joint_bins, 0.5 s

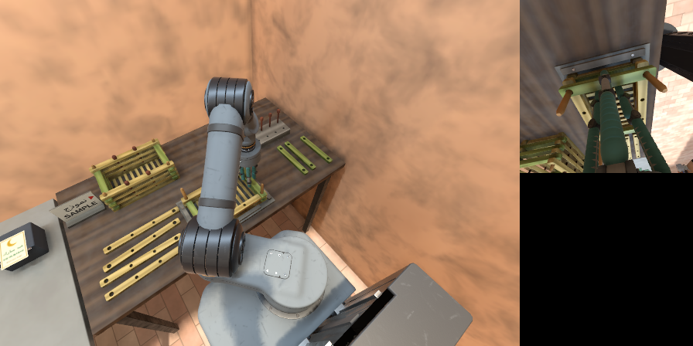R joints -40 83 54 97 -9 33 10, 471 -167 71, 0 0 -100, -87 -50 0, 35. Torso joints 858. Base. Camera -1 125 863, 48 -35 -80, -59 -80 0

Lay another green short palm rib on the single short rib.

128 128 128 128 127 128 129 94 128 128 128 128
